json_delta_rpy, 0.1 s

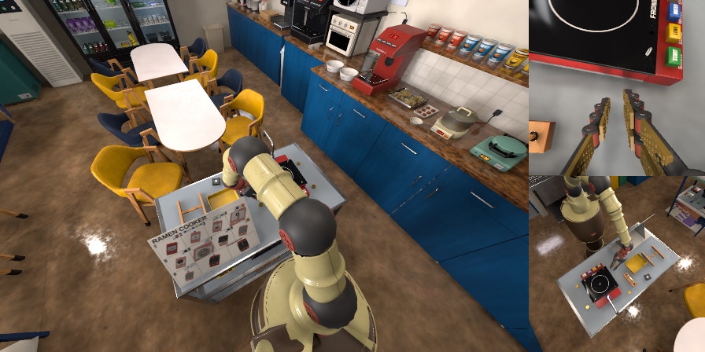R 601 8 53, 3 -51 -86, -96 -26 13, 21. Base. Head -19 53. Camera 50 170 1012, 57 -20 -80, -33 -95 0

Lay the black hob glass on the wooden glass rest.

{"arm": {"position": {"x": 7.1, "y": -0.4, "z": 2.9}, "rotation": {"roll": -6.0, "pitch": 5.9, "yaw": 6.2}, "grip": 0.12}}
